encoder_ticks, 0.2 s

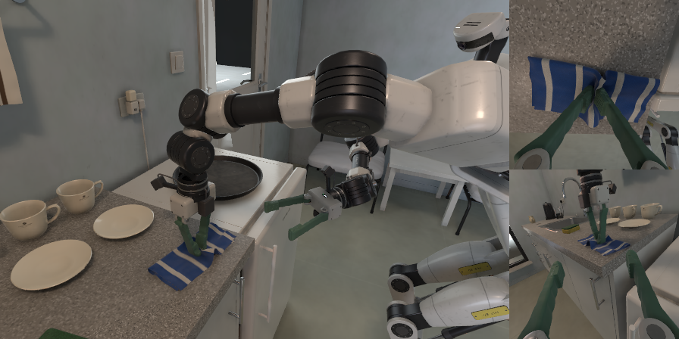R joints 88 -12 -103 84 33 -42 -129, 528 357 960, 64 76 -10, 77 -64 0, 110. L joints -37 144 43 61 -67 31 106, 680 510 925, -1 0 -100, -14 -99 0, 2. Torso joints 384. Camera 352 959 1412, 35 -82 -45, -91 -41 4
3049,1907,875,2999,2423,1569,579,110,1626,3685,2534,2739,1281,2406,3253,2,384

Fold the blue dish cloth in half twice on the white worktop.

3049,1907,875,3000,2424,1568,578,110,1650,3686,2530,2744,1266,2414,3248,1,384
